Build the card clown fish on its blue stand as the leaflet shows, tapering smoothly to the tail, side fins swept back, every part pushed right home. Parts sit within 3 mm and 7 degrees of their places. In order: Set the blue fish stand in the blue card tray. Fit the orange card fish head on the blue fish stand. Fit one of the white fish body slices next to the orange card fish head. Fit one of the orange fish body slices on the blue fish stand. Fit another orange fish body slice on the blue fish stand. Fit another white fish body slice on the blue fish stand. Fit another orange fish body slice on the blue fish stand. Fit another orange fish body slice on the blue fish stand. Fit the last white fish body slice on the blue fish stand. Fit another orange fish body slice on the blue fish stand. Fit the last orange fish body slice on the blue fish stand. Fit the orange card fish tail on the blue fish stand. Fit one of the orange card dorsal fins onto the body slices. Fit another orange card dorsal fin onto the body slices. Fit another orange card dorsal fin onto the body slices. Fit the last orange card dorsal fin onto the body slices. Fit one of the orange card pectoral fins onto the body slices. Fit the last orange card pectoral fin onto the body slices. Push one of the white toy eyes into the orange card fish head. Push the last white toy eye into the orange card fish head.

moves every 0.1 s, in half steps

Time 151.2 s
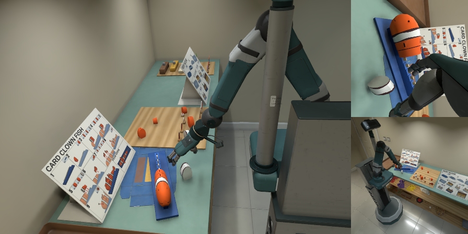C531 R494673455491589546409512459090t515494624i524599625m507599625e567545437

hold
hold
R502512501t500497500i500503500m500504501 B500500500
R504524500t500494498i500504499m500507500
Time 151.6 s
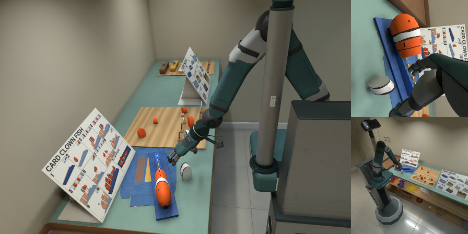C531 R494674455491589546409512459092t515493624i524600625m507600625e566545437

R504528500t500495499i500505499
R504526500i500504499
R502516501
hold
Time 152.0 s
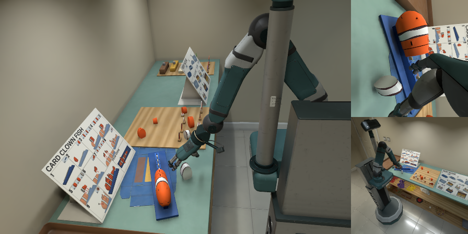C531 R495679455491589546409512459096t515488623i524606624m507606625e562548438

hold
hold
hold
R500514500t500510501i500495501m499493500
R502530501t500516501i500488501m499487500
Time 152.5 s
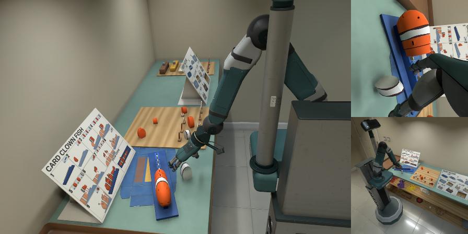C531 R495681455491588546409512459093t515494624i524602625m506602625e561549438

R502544501t500515501i500487501m500487501
R502550501t500511500i500489500m500488500
R502544501i500496500m500495500
R500532500i500496500m500495500
